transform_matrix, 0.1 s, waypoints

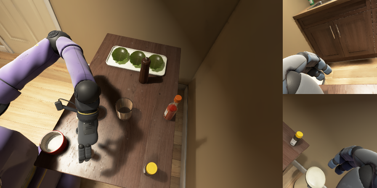R 413 20 333, 0 0 -100, 100 0 0, 83, tips 17 -11 104, 26 92 107, 7 92 107. L 462 216 131, -26 -16 -95, -52 85 0, 83, tips 17 11 104, 26 -92 107, 7 -92 107. Camera 647 126 669, -4 54 -84, 98 20 8
right matrix: 0.000 1.000 -0.001 0.413 1.000 0.000 -0.002 0.020 -0.002 -0.001 -1.000 0.333; gripper: 0.083; thumb: 0.017 -0.011 0.104; index: 0.026 0.092 0.107; middle: 0.007 0.092 0.107
left matrix: -0.812 -0.520 -0.265 0.462 -0.495 0.854 -0.159 0.216 0.309 0.001 -0.951 0.131; gripper: 0.083; thumb: 0.017 0.011 0.104; index: 0.026 -0.092 0.107; middle: 0.007 -0.092 0.107

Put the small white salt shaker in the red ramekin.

right matrix: 0.000 1.000 -0.001 0.413 1.000 0.000 -0.001 0.020 -0.001 -0.001 -1.000 0.334
left matrix: -0.815 -0.517 -0.263 0.467 -0.491 0.856 -0.163 0.211 0.309 -0.004 -0.951 0.128
